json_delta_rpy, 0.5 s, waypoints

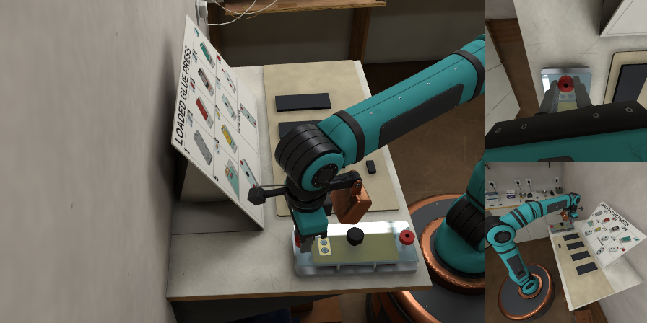R 476 450 56, 0 0 -100, 51 -86 0, 26. Camera 380 974 832, 25 -64 -73, -95 -31 -5

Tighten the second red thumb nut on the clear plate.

{"arm": {"position": {"x": 0.6, "y": 0.2, "z": -0.3}, "rotation": {"roll": 0.3, "pitch": 0.4, "yaw": -33.0}, "grip": 0.17}}
